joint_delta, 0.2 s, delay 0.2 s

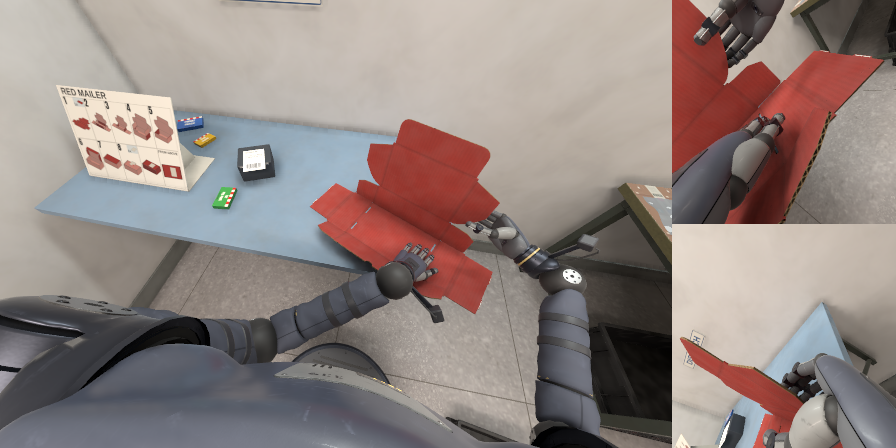R joints 4 24 10 91 104 -57 21, 539 -237 943, 11 99 6, 98 -10 -16, 44, tips 15 17 124, 21 76 126, 4 77 125, -13 77 121, -27 79 109. L joints 11 -3 -54 101 -11 -73 22, 406 -121 782, 9 2 -100, -84 54 -7, 30, tips 55 -104 74, 27 -143 96, 4 -153 102, -18 -145 97, -40 -123 85. Torso joints 705. Base. Camera 118 18 1406, 56 14 -82, 24 -97 0

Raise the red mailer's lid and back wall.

R478499506527497505503499t500500500i500499500m500500500r500499501l500500500 L510491506476524474487485t500500500i500500500m504519517r500500500l500500500
